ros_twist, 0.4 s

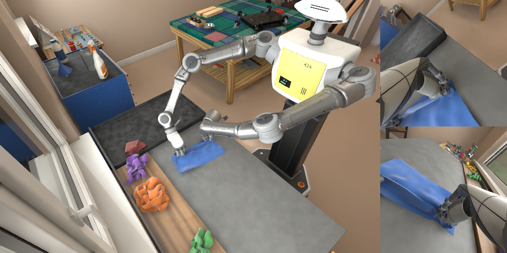R 659 -263 28, 0 4 -100, 12 99 4, 0, tips 17 44 135, 27 55 136, 6 54 135, -11 51 132. L 458 -250 24, 2 25 -97, 8 96 25, 0, tips 17 -43 135, 27 -56 136, 6 -55 136, -12 -51 131. Base. Camera 1027 448 1061, -37 -59 -72, -81 59 -7

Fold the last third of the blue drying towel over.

right_twist: {linear: {x: 0.001, y: 0.010, z: 0.039}, angular: {x: -0.03, y: -0.01, z: 0.06}}
right_gripper: {position: 0.000}
right_thumb: {thumb_x: 0.001, thumb_y: 0.002, thumb_z: 0.000}
right_index: {index_x: 0.000, index_y: 0.000, index_z: 0.000}
right_middle: {middle_x: 0.000, middle_y: -0.003, middle_z: 0.000}
right_ring: {ring_x: 0.000, ring_y: 0.000, ring_z: 0.000}
left_twist: {linear: {x: 0.000, y: 0.000, z: 0.000}, angular: {x: 0.00, y: 0.00, z: 0.00}}
left_gripper: {position: 0.000}
left_thumb: {thumb_x: 0.000, thumb_y: 0.000, thumb_z: 0.000}
left_index: {index_x: 0.000, index_y: 0.000, index_z: 0.000}
left_middle: {middle_x: 0.000, middle_y: 0.000, middle_z: 0.000}
left_ring: {ring_x: 0.000, ring_y: 0.000, ring_z: 0.000}
cmd_vel: {linear: {x: 0.000, y: 0.000}, angular: {z: 0.000}}
